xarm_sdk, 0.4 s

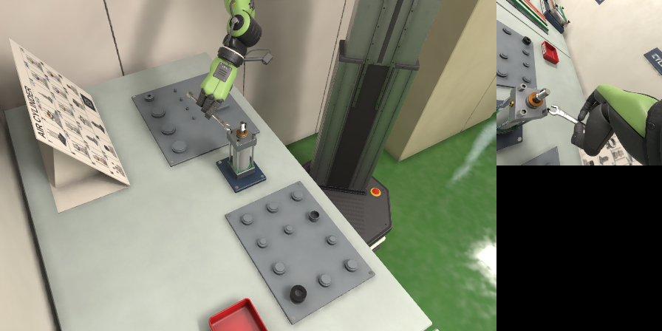R 381 -476 191, 10 -35 -93, 98 -11 14, 0, tips 18 35 107, 19 56 108, 7 45 65, -10 42 58. Base. Camera 1099 -286 881, -63 -7 -77, -15 99 3
arm.set_servo_cartesian([381.2, -475.7, 191.1, 171.3, 19.7, 80.7])
arm.set_gripper_position(2)
arm.move_thumb(18.1, 34.9, 106.8)
arm.move_index(18.6, 55.6, 108.0)
arm.move_middle(6.7, 44.7, 64.5)
arm.move_ring(-9.8, 42.0, 57.6)
base.move(0.0, 0.0, 0.0)

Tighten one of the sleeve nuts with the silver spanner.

arm.set_servo_cartesian([377.0, -476.1, 181.6, 170.9, 12.9, 80.7])
arm.set_gripper_position(0)
arm.move_thumb(17.7, 38.6, 105.2)
arm.move_index(18.9, 52.1, 106.1)
arm.move_middle(6.7, 44.8, 64.5)
arm.move_ring(-9.7, 41.2, 58.2)
base.move(0.1, 0.0, 0.0)
